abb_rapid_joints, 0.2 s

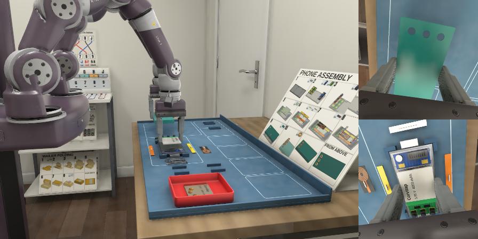R joints -26 26 28 94 -1 32 -63, 411 -17 53, 0 -1 -100, -100 1 0, 57. L joints 6 16 33 100 0 31 -96, 415 227 77, 0 0 -100, 100 -1 0, 75. Torso joints 660. Base. Camera 274 -927 324, 18 96 -22, 98 -18 -1
T_ROB_R: MoveAbsJ [-26.3,26.2,28.2,94.2,-0.8,31.5,-62.6], vmax, fine, tool0;
T_ROB_R: g_MoveTo 57.2;
T_ROB_L: MoveAbsJ [6.0,15.7,33.2,99.7,-0.3,31.4,-96.5], vmax, fine, tool0;
T_ROB_L: g_MoveTo 75.2;
Set_torso [660.0];
Set_base [0.0,0.0,0.0];

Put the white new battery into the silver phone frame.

T_ROB_R: MoveAbsJ [-26.8,27.9,28.5,93.1,-0.4,30.4,-62.4], vmax, fine, tool0;
T_ROB_R: g_MoveTo 51.4;
T_ROB_L: g_MoveTo 65.2;
Set_base [0.1,0.0,0.0];
